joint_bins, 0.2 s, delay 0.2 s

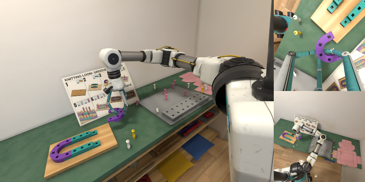R joints 103 43 -80 101 -87 101 -99, 536 -132 883, -1 0 -100, 92 -39 0, 28, tips 0 -19 198, 19 11 199, -16 10 198. Torso joints 208. Base. Camera 159 288 1271, 48 -76 -44, -87 -49 -11

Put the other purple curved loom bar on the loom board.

124 114 125 118 123 124 114 19 128 128 128 128 128 128 128 128 128 128 128 128 128
